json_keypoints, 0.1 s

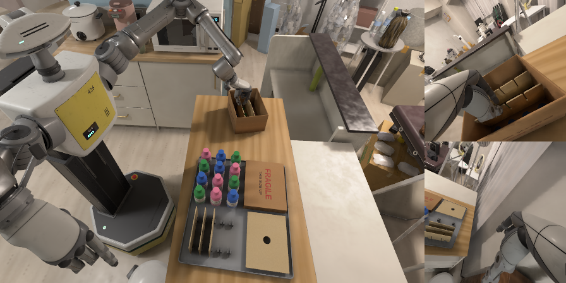R 475 -406 430, 0 0 -100, 98 -20 0, 71, tips 9 -10 133, 17 108 136, 6 47 81, -11 43 72. L 615 449 103, 0 -2 -100, -88 -48 1, 0, tips 17 -39 135, 17 -62 135, 7 -47 80, -11 -43 71. Base. Camera 737 -447 900, -19 59 -78, 95 30 0
{"right": {"points": [474.8, -406.5, 550.4, 430.2, -397.1, 430.3, 519.7, -415.5, 430.4], "thumb": [8.7, -10.2, 133.0], "index": [16.7, 107.7, 135.6], "middle": [6.5, 47.2, 80.6], "ring": [-10.6, 43.2, 71.7]}, "left": {"points": [615.0, 451.6, 223.5, 606.6, 444.5, 103.5, 624.1, 454.1, 103.4], "thumb": [16.6, -39.0, 134.6], "index": [17.2, -62.1, 135.2], "middle": [6.9, -46.8, 79.9], "ring": [-10.6, -43.4, 70.9]}, "base": [0.0, 0.0, 0.000]}

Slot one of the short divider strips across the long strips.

{"right": {"points": [474.1, -406.9, 550.5, 429.3, -397.3, 430.4, 519.4, -415.8, 430.6], "thumb": [8.8, -9.9, 133.1], "index": [17.2, 112.3, 134.4], "middle": [6.2, 47.4, 81.4], "ring": [-10.7, 43.2, 71.5]}, "left": {"points": [615.2, 449.7, 258.4, 606.8, 442.6, 138.5, 624.4, 452.2, 138.3], "thumb": [16.5, -38.0, 134.6], "index": [17.1, -62.4, 135.2], "middle": [6.9, -47.4, 79.6], "ring": [-10.6, -43.2, 70.4]}, "base": [0.0, -0.1, 0.000]}
